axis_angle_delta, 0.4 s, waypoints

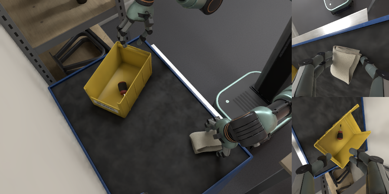R 708 -231 192, 45 4 -89, 88 -18 44, 43, tips 0 -31 145, 12 30 147, -12 30 147. L 655 165 38, 0 -33 -94, 31 90 -32, 69, tips 0 60 146, 12 -26 147, -12 -26 147. Camera 961 331 878, -21 -44 -87, -83 56 -8

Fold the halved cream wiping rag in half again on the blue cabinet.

right position: 0.0 0.0 0.0; gripper: 4.3; index: 0.0 0.0 0.0; middle: 0.0 0.0 0.0
left position: 0.4 0.9 0.6; rotation: -0.74 0.10 0.66 0.3; gripper: 8.4; thumb: 0.0 -0.6 0.0; index: 0.0 -2.7 0.0; middle: 0.0 -2.7 0.0
